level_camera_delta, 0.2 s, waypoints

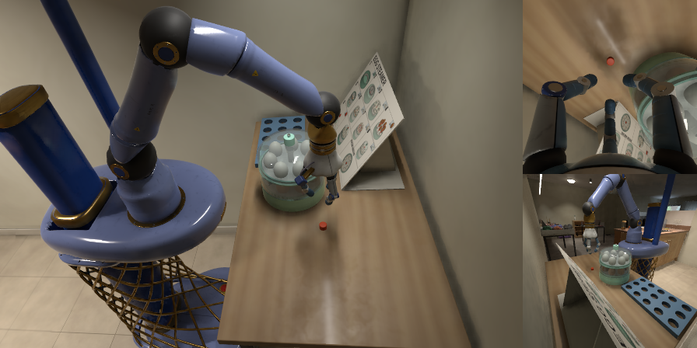R 77 630 599, 0 100 0, -33 0 94, 44, tips 0 -30 147, 26 15 147, -26 15 146. Base. Camera 780, -9 67 74, 99 13 0

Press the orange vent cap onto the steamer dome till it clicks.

R500537500500500499500t500500500i501500500m500500500 B500500500
